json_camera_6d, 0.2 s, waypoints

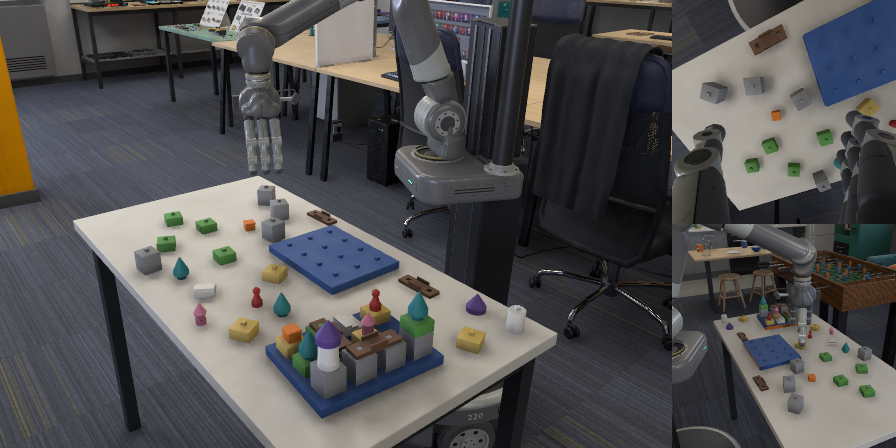R -186 -176 1505, 0 91 42, 20 41 -89, 152, tips 0 -92 176, 30 90 178, 0 90 178, -30 90 178. Base. Camera 684, 0 -91 -42
{"arm": {"position": [-0.186, -0.176, 1.505], "rotation": [0.980, -0.083, 0.182, 0.200, 0.411, -0.889], "gripper": 0.152, "thumb": [0.000, -0.092, 0.176], "index": [0.030, 0.090, 0.178], "middle": [0.000, 0.090, 0.178], "ring": [-0.030, 0.090, 0.178]}, "base": [0.000, 0.000, 0.000]}

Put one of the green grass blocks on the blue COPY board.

{"arm": {"position": [-0.187, -0.177, 1.506], "rotation": [0.980, -0.082, 0.182, 0.200, 0.409, -0.890], "gripper": 0.152, "thumb": [0.000, -0.092, 0.176], "index": [0.030, 0.090, 0.178], "middle": [0.000, 0.090, 0.178], "ring": [-0.030, 0.090, 0.178]}, "base": [0.019, 0.001, 0.077]}
